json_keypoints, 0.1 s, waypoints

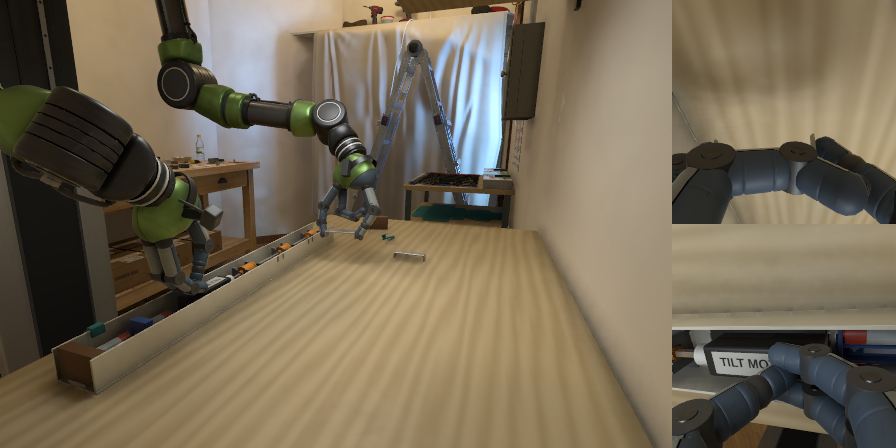R 414 -110 49, 0 30 -95, 0 -95 -30, 0, tips 0 0 142, 12 0 144, -12 0 144. L 527 191 64, 0 -31 -95, 99 -16 6, 21, tips 0 26 144, 12 22 97, -12 -48 148. Base. Camera 781 -494 246, -37 90 -22, 93 38 0
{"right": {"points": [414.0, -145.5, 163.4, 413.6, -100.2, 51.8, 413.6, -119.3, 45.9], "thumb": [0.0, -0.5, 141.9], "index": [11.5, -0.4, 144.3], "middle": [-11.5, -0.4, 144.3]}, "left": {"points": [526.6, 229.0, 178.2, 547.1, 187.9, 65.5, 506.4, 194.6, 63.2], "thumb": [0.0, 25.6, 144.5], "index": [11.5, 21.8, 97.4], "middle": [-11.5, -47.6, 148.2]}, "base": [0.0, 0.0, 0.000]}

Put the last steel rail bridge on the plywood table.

{"right": {"points": [414.9, -143.4, 154.7, 414.1, -100.1, 42.4, 414.1, -119.3, 36.7], "thumb": [0.0, 17.7, 131.2], "index": [11.5, -13.2, 137.0], "middle": [-11.5, -14.9, 136.6]}, "left": {"points": [564.6, 261.0, 154.5, 578.7, 224.4, 40.2, 551.3, 228.8, 38.8], "thumb": [0.0, 9.7, 139.6], "index": [11.5, 21.9, 97.2], "middle": [-11.5, -23.3, 146.7]}, "base": [-0.1, -0.1, 0.000]}
